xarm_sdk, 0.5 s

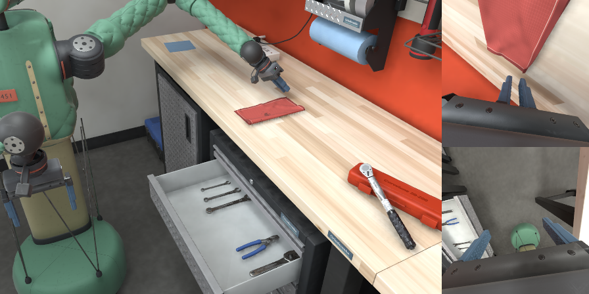R 781 3 505, 0 0 -100, 0 -100 0, 110. L 324 978 402, 40 57 -71, -87 0 -49, 15. Camera 1556 49 1139, -74 38 -56, 45 89 1
right.set_servo_cartesian([780.8, 3.1, 504.6, 179.9, 0.1, 0.0])
right.set_gripper_position(850)
left.set_servo_cartesian([323.7, 977.9, 402.4, -145.3, 30.0, -70.9])
left.set_gripper_position(120)

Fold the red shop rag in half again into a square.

right.set_servo_cartesian([781.4, 3.4, 504.1, 179.9, 0.1, 0.0])
left.set_servo_cartesian([336.9, 985.7, 432.0, -152.1, 7.6, -45.3])
left.set_gripper_position(220)
